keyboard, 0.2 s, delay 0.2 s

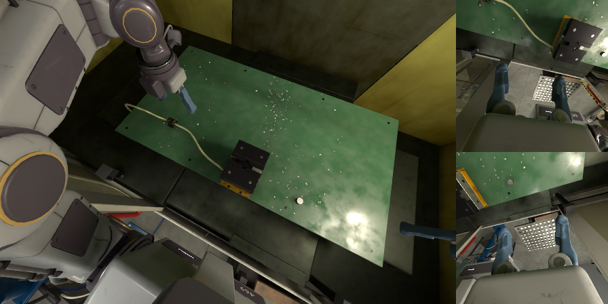R 383 324 -51, 0 100 0, 89 0 -45, 72. L -126 302 250, 0 100 0, 89 0 -45, 72. Base. Camera 718, 0 93 36, 100 0 0

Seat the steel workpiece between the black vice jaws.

R> a8 f40 w12 x18
